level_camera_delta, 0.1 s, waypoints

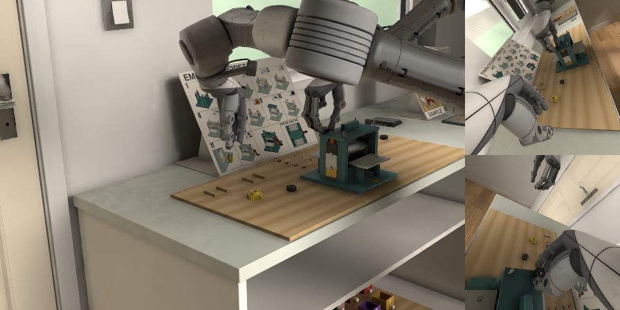R 213 365 1430, 1 100 1, -95 1 -31, 16, tips 16 34 134, 25 66 135, 7 67 135, -11 47 60. L -10 323 1185, 0 100 1, -27 1 -96, 29, tips 15 -28 134, 25 -74 135, 7 -74 135, -12 -74 131. Base. Camera 1281, -1 29 96, 100 3 0

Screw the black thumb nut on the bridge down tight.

R500499499499565502486t500517495i498491497m500492497r500500500 L501500501500501500500t500499500i500499500m500499500r500500500 B500500500
